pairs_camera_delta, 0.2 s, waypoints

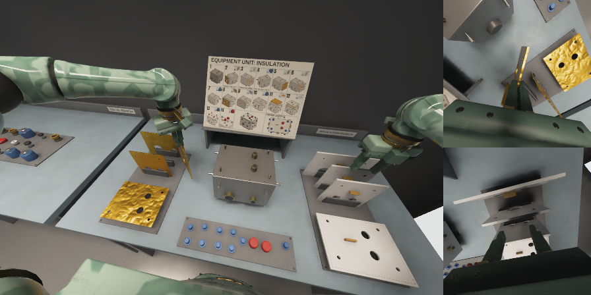R 468 68 484, 1 70 71, 98 12 -13, 50. L -154 -17 540, 0 70 71, -88 34 -34, 3. Base. Camera 575, 0 -70 -71

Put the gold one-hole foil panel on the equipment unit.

R: position x=-1 y=-1 z=+0 rotation rx=+0.1 ry=-0.1 rz=+0.0 | L: position x=+98 y=+52 z=-7 rotation rx=+0.0 ry=+26.6 rz=+26.6 grip=-3 | base forward=+0 left=+0 turn_left=+0.0
